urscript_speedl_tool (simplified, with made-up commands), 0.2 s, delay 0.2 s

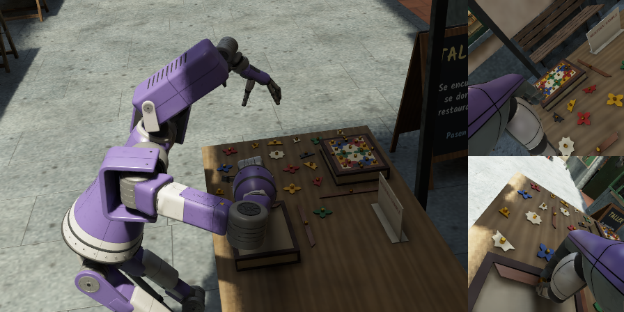R -21 1069 1480, 0 100 -1, 17 1 98, 1, tips 15 34 124, 16 56 125, 6 45 63, -10 43 56. L 19 875 1813, 0 100 0, -100 0 4, 96, tips 15 12 123, 21 -106 124, 4 -106 125, -13 -107 122. Base. Camera 1135, -4 51 86, 100 9 0

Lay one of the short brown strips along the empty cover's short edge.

right: speedl(in_tool([0.000, 0.000, 0.004, 0.00, 0.00, 0.00]), a=5)
right: rq_move(254)
right: set_thumb([0.000, 0.000, 0.000])
right: set_index([0.000, 0.000, 0.000])
right: set_middle([0.000, 0.000, 0.000])
right: set_ring([0.000, 0.000, 0.000])
left: speedl(in_tool([0.000, 0.000, 0.000, 0.00, 0.00, 0.00]), a=5)
left: rq_move(0)
left: set_thumb([0.000, 0.000, 0.000])
left: set_index([0.000, 0.000, 0.000])
left: set_middle([0.000, 0.000, 0.000])
left: set_ring([0.000, 0.000, 0.000])
set_base([0.000, 0.000, 0.00])
